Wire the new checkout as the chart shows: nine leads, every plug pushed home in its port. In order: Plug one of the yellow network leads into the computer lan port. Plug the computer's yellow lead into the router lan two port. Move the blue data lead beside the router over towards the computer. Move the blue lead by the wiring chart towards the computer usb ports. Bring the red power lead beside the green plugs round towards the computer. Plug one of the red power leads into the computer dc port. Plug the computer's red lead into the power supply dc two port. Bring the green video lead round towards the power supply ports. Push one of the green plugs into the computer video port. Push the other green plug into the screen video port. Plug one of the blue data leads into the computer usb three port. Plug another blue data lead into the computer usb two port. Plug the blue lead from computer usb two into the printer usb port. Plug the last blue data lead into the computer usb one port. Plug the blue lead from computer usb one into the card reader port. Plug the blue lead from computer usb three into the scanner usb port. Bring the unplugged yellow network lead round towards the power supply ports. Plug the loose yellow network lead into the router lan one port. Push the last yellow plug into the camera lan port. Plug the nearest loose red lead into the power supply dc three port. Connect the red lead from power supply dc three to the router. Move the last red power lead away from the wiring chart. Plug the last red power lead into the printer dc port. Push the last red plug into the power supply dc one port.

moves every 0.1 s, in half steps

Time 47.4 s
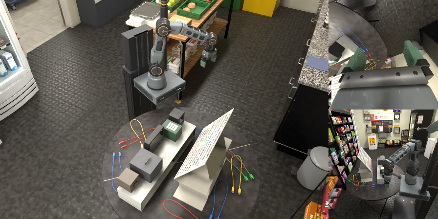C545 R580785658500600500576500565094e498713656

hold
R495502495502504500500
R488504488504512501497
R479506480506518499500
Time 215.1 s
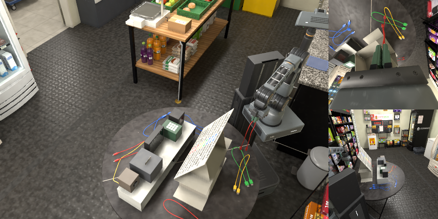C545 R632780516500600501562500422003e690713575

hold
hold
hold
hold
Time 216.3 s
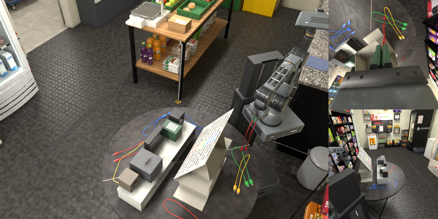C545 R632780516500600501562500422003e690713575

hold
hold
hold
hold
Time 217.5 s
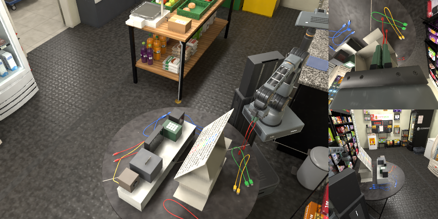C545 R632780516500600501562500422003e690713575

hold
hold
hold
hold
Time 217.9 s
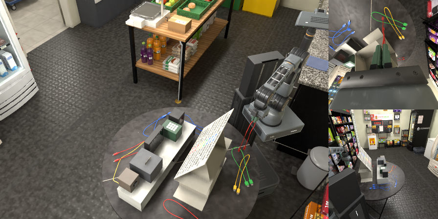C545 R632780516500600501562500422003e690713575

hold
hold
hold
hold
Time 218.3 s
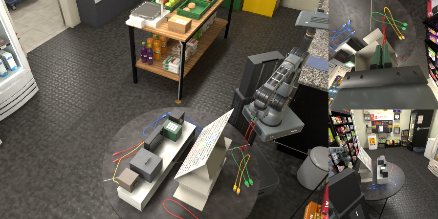C545 R632780516500600501562500422003e690713575

hold
hold
hold
hold
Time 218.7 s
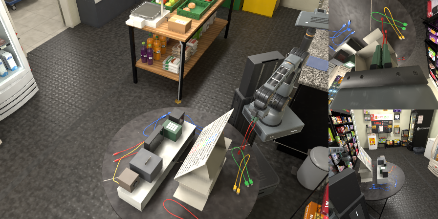C545 R632780516500600501562500422003e690713575

hold
hold
hold
hold
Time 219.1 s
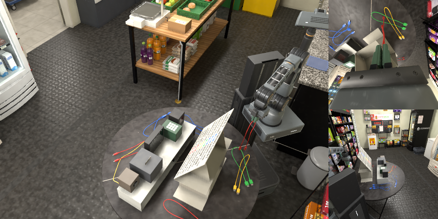C545 R632780516500600501562500422003e690713575

hold
hold
hold
hold
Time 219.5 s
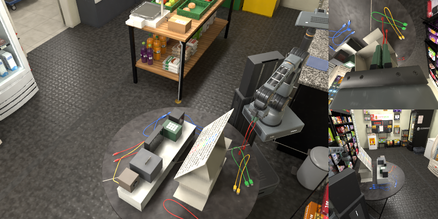C545 R632780516500600501562500422003e690713575

B496500500
B483500500
B469500500
R497498508 B462500500
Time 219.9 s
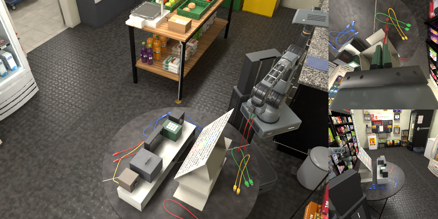C545 R629780525500600501562500422003e687713582

B466500499
B480500499
B492500501
B495500506
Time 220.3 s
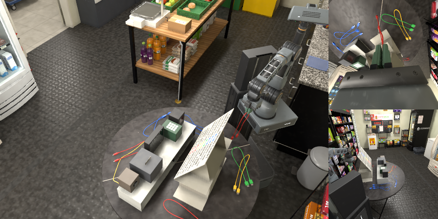C545 R627780532500600501562500422003e684713592

B490500513
B483500520
B477499526
R500500500 B472499532
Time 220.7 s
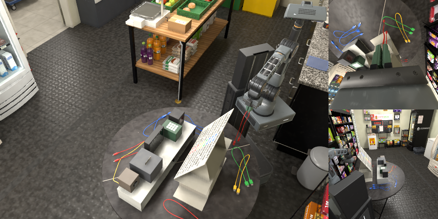C545 R628780537500600501568500426003e682713599

B468499537
B462499543
B457498549
R500498502 B453498554
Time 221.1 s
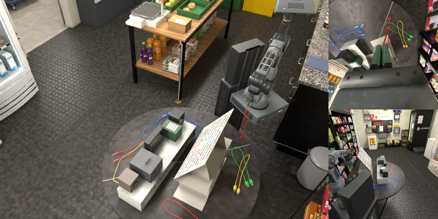C545 R631780548500600501577500436003e676713616

B449497557
B445497562
B441496566
B438496570
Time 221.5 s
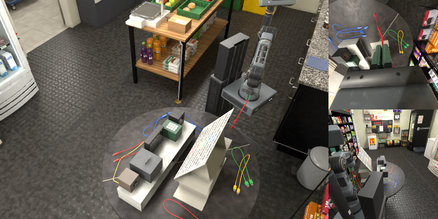C545 R632780564500600501588500453003e663713638

R500500500 B436495572
B433495574
B431495576
B430495577
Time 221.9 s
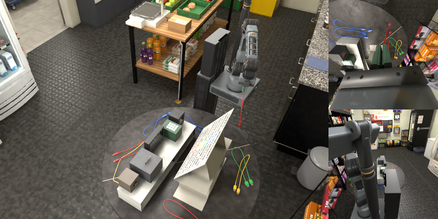C545 R628780582500600501597500475003e641713662

B429494580
B427494581
B427494580
B430494578
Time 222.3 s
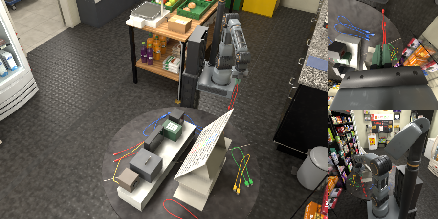C545 R620780601500600501600500501003e612713681

B431494578
B430495576
B431495574
B435495574
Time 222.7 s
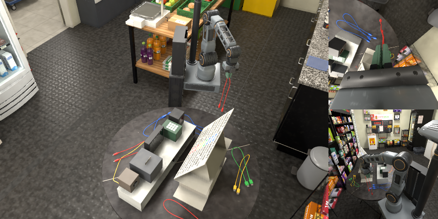C545 R608780616500600501597500525003e581713692

B438495571
B440495566
B444496561
B447496556
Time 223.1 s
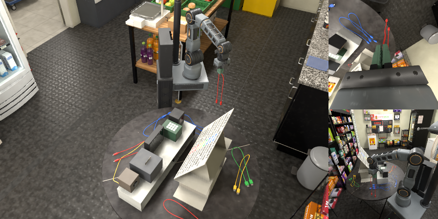C545 R595780626500600500590500544003e552713695

B450497553
B456497547
R502500498 B461497542
B465498536
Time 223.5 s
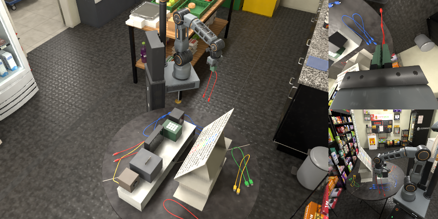C545 R584780632500600500581500558003e530713693

B471498527
B476499522
B481499516
B487499511
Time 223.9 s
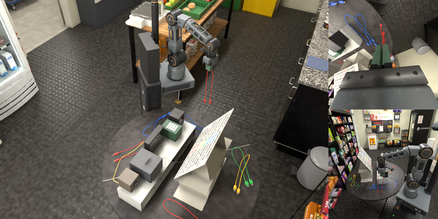C545 R578780634500600500577500564003e518713690

B493499506
R502502500
B500499497
B501499491
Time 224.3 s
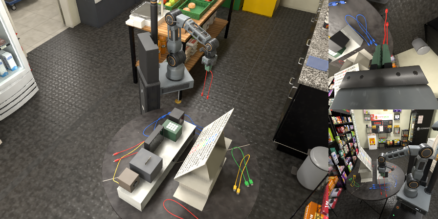C545 R577780633499600500577500563003e516713690

B501499484
B502499478
B502499471
B502499464
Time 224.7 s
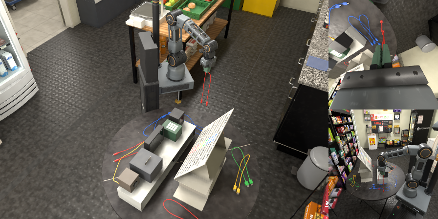C545 R574780628499600500582500557003e518713690

R500498498 B502499458
B503499452
R500500500 B503499447
B503499443
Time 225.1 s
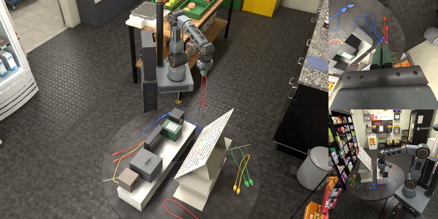C545 R566780619500600501590500543003e521713688

R498500500 B503499438
B503499433
B503499429
B503499427
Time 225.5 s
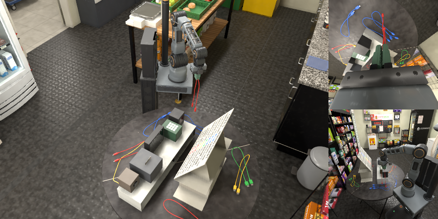C545 R554780609500600501597500523003e525713686

B504499423
B504499422
B504499421
B503498419
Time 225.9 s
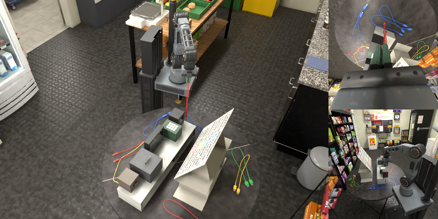C545 R538780600500600501600500499003e528713683

B503498417
B503498417
B504498419
B504498421
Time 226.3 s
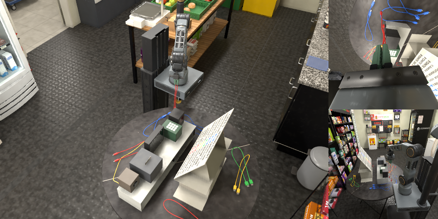C545 R519780596500600501596500473003e531713679

B503498422
B503498425
B503498426
B503498428
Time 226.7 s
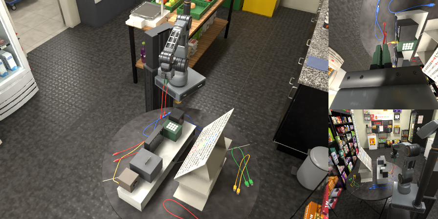C545 R502780597500600501588500452003e533713674

B503498432
B503498436
B503498442
B502498447
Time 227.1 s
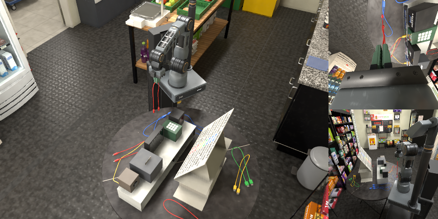C545 R488780600500600501577500436003e533713670

B502498452
B502498457
R500500498 B502498463
B501498469
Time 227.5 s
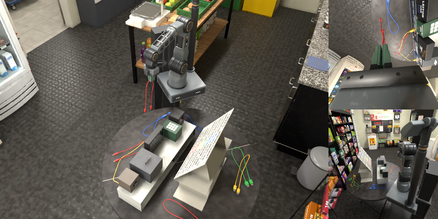C545 R479780604500600501568500427003e533713667

B501498475
B501498481
B501498489
R502500500 B500498495
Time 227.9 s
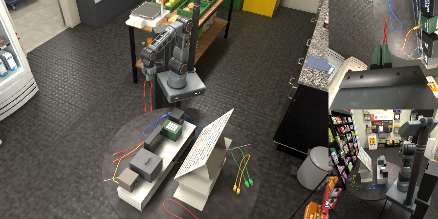C545 R476780605500600501564500423003e532713666

hold
hold
hold
hold
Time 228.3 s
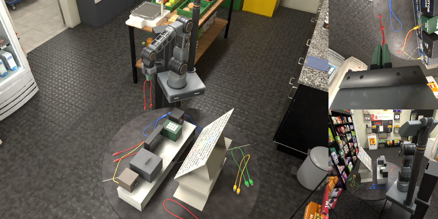C545 R476780606500600501564500423003e532713666

B500500500
hold
hold
hold
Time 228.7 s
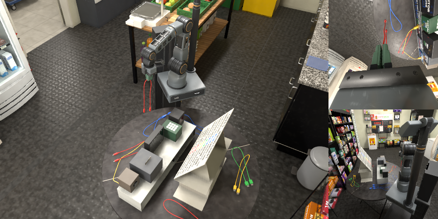C545 R476780606500600501564500423003e532713666

hold
hold
hold
hold
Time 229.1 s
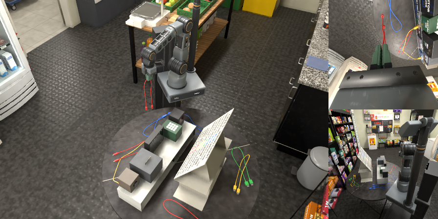C545 R476780606500600501564500423003e532713666

R495500493500504500500
R488500486500508500500
R481502477500510500500
R477502470500514500500
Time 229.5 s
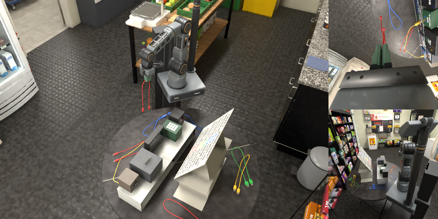C545 R473780602501600501559500419003e530712663

R471506465500520500500
R466508460500522500500
R464508458500522502500
R464506458498522502500
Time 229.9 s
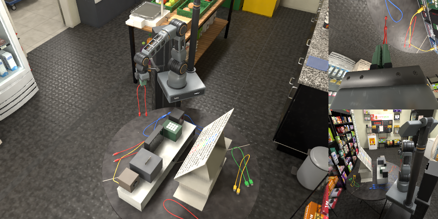C545 R466782593500600501545501411003e522712655

R466506458498522500500
R467506456500522500500
R465506456500522502500
R466506458500522502500
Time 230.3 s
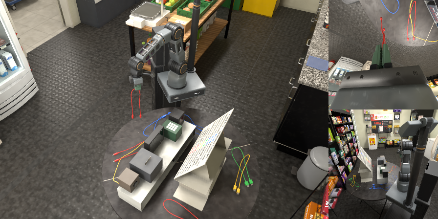C545 R458783583500600501528501404003e514714646

R466506458498522500500
R465506456498522500500
R464506458500522502500
R466506458500522502500
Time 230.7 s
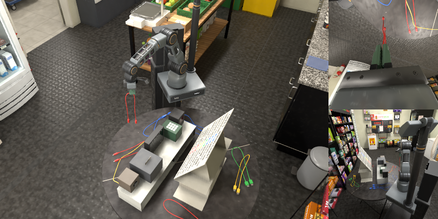C545 R450785574500600500511500401003e506718637

R466506458500522500500
R467508456500522500500
R469512454498522502500
R473516455498522502500
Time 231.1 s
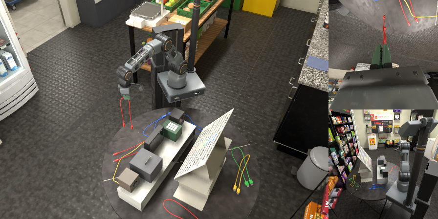C545 R442787564500600500494500400003e498724628

R475518455500520500500
R477520454500520500500
R479524454500520500500
R481524456500520502500
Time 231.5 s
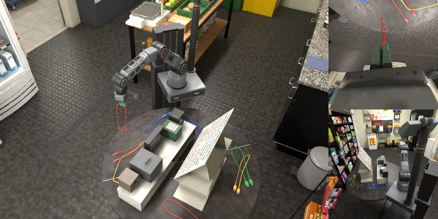C545 R437792554500600501478501402003e492732619

R484524459498518502500
R488524464498516500500
R489520468500514500500
R490516472500510500500
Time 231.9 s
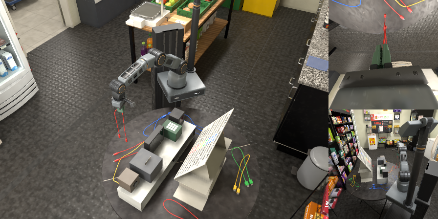C545 R434796546500600500467500406003e488741612

R491512480500508500500
R494508487500506500500
R497504493
hold
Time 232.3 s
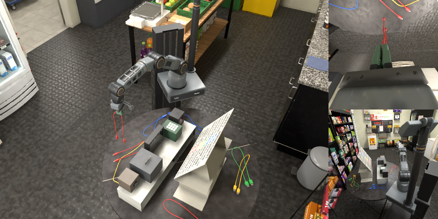C545 R433798543500600500463500407003e486745609

R500500500
hold
hold
hold
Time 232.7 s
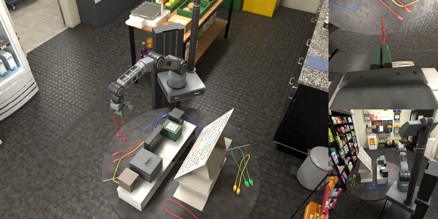C545 R433798543500600500464500407003e486745609

hold
R503510507
R508520515
R508530524
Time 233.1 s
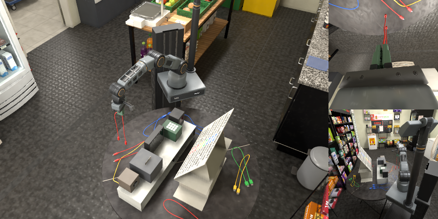C545 R434801546500600500464500407003e487743611

R511538530
R513544532
R514544537
R514544539498500498500
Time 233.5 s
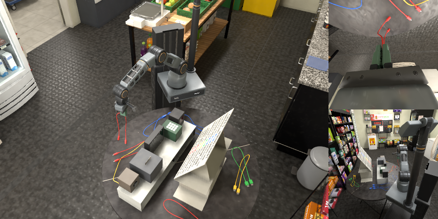C545 R437811553500600500464500407003e489738615

R514542541
R516540541500500498500
R516542541500500498500
R514540541498500498500
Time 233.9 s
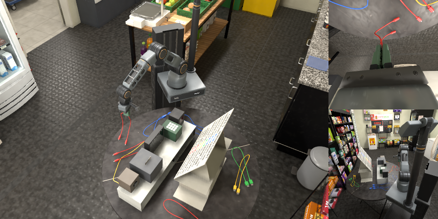C545 R440821562502600499463500407003e490734619

R516540541499500496500
R516540541
R514542541499500496500
R514542541
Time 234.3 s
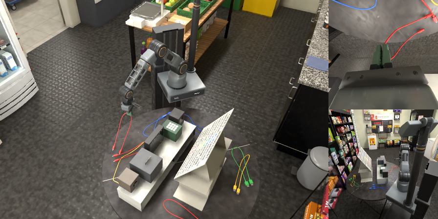C545 R444830572505600498464500407003e490732622

R515542543498500498500
R515540543
R514540541500500498500
R516542539501500496500
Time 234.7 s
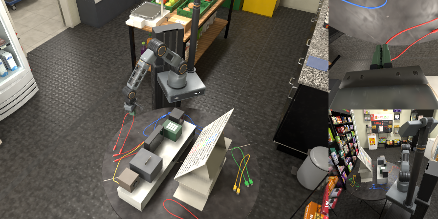C545 R447840581507600497464500407003e489731624

R516542539499500496500
R518542541499500496500
R518542541
R516542541498500498500
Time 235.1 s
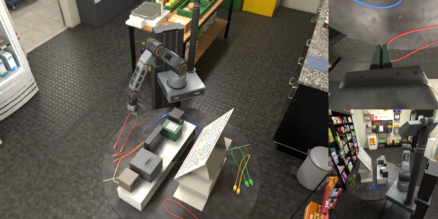C545 R451849590509599496464500407003e486732625

R516540541498500498500
R515540543499500496500
R516542541
R515540543500500498500
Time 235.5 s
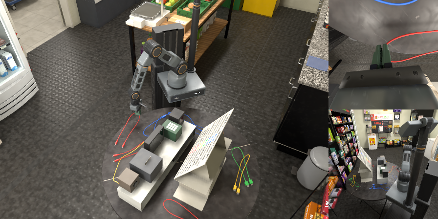C545 R455859599512599495464500407003e482734626

R517538543499500496500
R519534548
R520530550499500496500
R522528552
